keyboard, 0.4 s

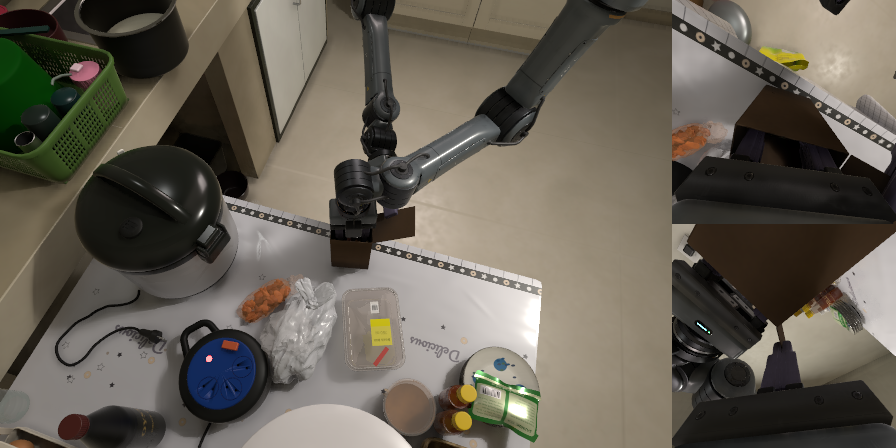R 109 747 427, 7 -10 -99, 51 86 -5, 0. L 26 821 411, 0 100 -1, 100 0 3, 45. Base. Camera 917, -1 88 47, 100 1 0

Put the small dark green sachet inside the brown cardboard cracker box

L> r61 w1 k6
